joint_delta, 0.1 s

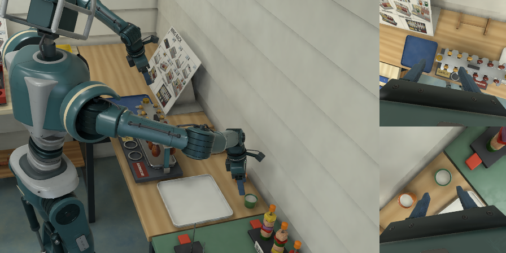R joints 86 56 -113 79 -106 61 80, 529 -438 80, 17 -24 -96, -75 -67 3, 66. L joints 119 29 -111 114 87 -74 -115, 464 95 304, 39 6 -92, -28 -94 -18, 80. Torso joints 499. Base. Camera -539 -1258 1209, 57 60 -56, 77 -64 9

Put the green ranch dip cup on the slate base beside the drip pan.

R476491502450485461499500 L500501500501500500500500 B500500500
